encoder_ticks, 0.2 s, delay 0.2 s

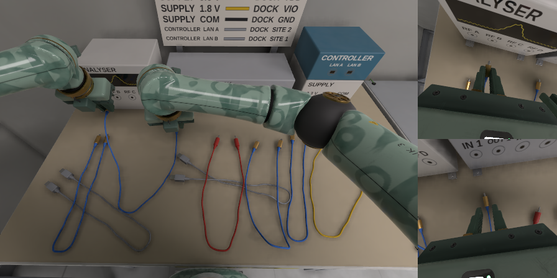R joints 80 -4 -83 80 83 -108 110, 515 97 51, 39 4 -92, 10 -99 0, 22. L joints 91 58 -89 108 90 -86 80, 552 292 85, 40 2 -92, 2 -100 -1, 11. Torso joints 306. Base. Head 0 54. Camera 153 0 472, 59 0 -80, 0 -100 0
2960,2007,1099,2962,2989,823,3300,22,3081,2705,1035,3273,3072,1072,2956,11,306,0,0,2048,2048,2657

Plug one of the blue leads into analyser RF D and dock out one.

2941,1995,1093,2917,2944,867,3259,22,3081,2705,1035,3273,3072,1071,2956,0,306,0,0,2048,2048,2655
